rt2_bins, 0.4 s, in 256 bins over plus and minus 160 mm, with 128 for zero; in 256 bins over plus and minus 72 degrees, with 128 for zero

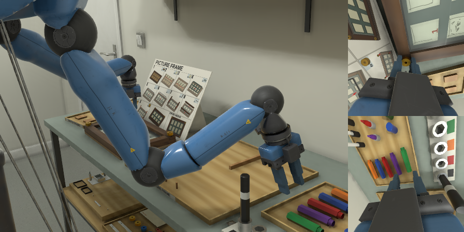R 446 -551 974, 21 -19 -96, -95 21 -25, 38. L 663 425 905, 0 0 -100, -85 53 0, 24. Base. Camera -361 -1065 1470, 62 72 -31, 75 -66 -5

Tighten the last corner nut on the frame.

0 128 128 128 128 128 128 153 128 128 128 128 128 133 151 128 128 128
